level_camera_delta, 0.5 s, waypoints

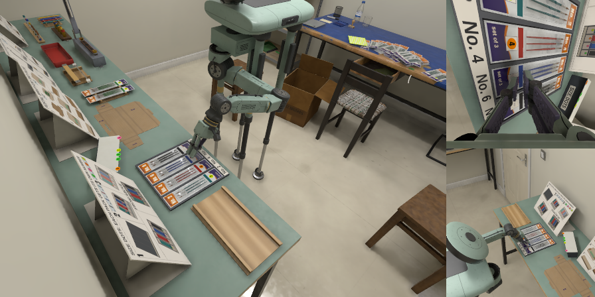R -85 815 803, -45 82 -36, -64 -58 -51, 10. Base. Camera 851, 4 70 72, 100 -6 0

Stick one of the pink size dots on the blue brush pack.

R500505500518500478500 B500500500
